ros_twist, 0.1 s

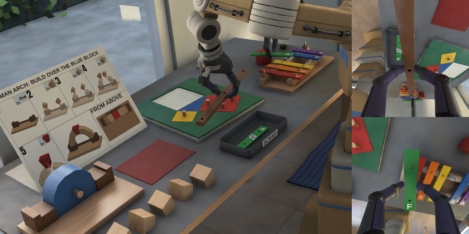R 363 -103 126, 0 0 -100, -7 -100 0, 22, tips 0 -20 145, 0 19 145. L 391 323 173, -2 -35 -94, 100 -7 0, 13, tips 0 13 144, 0 -16 145. Base. Camera -41 1459 749, 41 -79 -46, -91 -40 -13

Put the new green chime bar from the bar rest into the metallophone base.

right_twist: {linear: {x: -0.002, y: -0.004, z: 0.000}, angular: {x: 0.00, y: 0.00, z: 0.00}}
right_gripper: {position: 0.007}
right_thumb: {thumb_x: 0.000, thumb_y: 0.000, thumb_z: 0.000}
right_index: {index_x: 0.000, index_y: 0.000, index_z: 0.000}
left_twist: {linear: {x: -0.002, y: -0.004, z: 0.002}, angular: {x: 0.00, y: 0.00, z: 0.00}}
left_gripper: {position: 0.000}
left_thumb: {thumb_x: 0.000, thumb_y: 0.000, thumb_z: 0.000}
left_index: {index_x: 0.000, index_y: 0.000, index_z: 0.000}
cmd_vel: {linear: {x: -0.043, y: -0.136}, angular: {z: -0.49}}
